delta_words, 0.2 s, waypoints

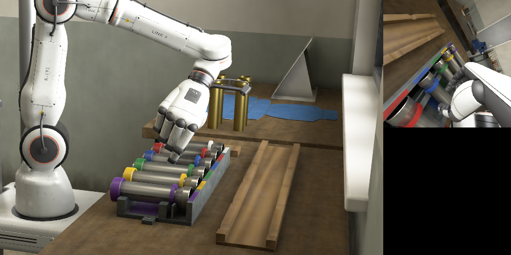R -22 441 1540, -32 94 13, -21 7 -98, 21, tips 21 37 177, 21 95 178, 10 62 94, -14 59 84, -31 58 76. Camera 495, 1 23 97, 100 -5 0

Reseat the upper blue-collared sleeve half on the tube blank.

R left 1 close 15t500504499i500497500m499500503r500499503l501499503
